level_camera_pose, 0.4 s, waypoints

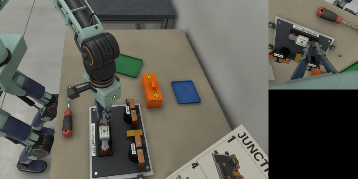R -49 590 364, 0 100 0, -70 0 72, 16. Camera 674, 7 77 63, 100 -9 0
R488648341500600500430500572016

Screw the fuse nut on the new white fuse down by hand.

R488648341500600500400500495016
